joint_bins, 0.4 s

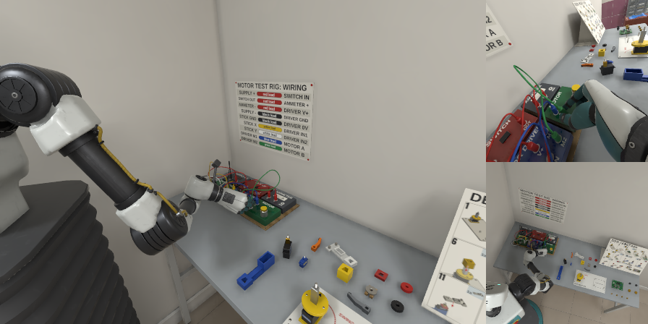R joints -10 27 80 -33 -80 169, 305 -589 63, 50 -58 -64, -75 -66 0, 0, tips 14 35 125, 16 56 127, 6 45 63, -10 43 56, -22 42 50. Torso joints 452. Base. Camera -463 -476 580, 91 -11 -41, -15 -99 -7

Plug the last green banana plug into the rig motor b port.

128 127 128 127 128 128 0 128 128 128 128 128 128 128 128 128 128 128 128 128 128 128 128 128 128 128
